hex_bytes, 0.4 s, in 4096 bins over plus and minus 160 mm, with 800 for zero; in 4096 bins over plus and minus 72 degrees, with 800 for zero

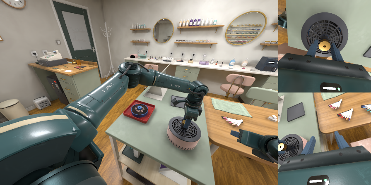R 436 352 236, 37 63 68, 88 1 -48, 62. L 256 400 355, 1 100 0, 35 0 94, 42. Base. Head 39 30. Camera 527, 0 51 86, 100 0 0

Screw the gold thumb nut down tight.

8008008008008008006EF8008008007FD7FF7F0F8F800800800800800
